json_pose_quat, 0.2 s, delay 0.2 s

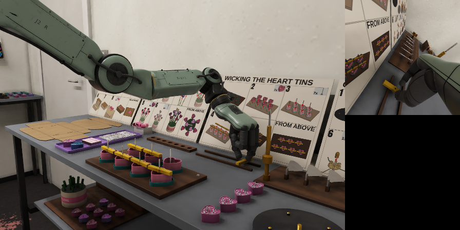R 746 -257 36, -1 -7 -100, -9 -99 7, 5, tips 20 39 148, 21 73 150, 8 53 89, -13 48 79. Base. Camera -26 -736 329, 68 71 -19, 72 -70 0
{"arm": {"position": [0.746, -0.257, 0.036], "rotation": [0.035, 0.998, -0.044, -0.003], "gripper": 0.005, "thumb": [0.020, 0.039, 0.148], "index": [0.021, 0.073, 0.150], "middle": [0.008, 0.053, 0.089], "ring": [-0.013, 0.048, 0.079]}, "base": [0.000, 0.000, 0.000]}

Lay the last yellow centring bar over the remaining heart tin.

{"arm": {"position": [0.746, -0.257, 0.026], "index": [0.021, 0.074, 0.150]}}
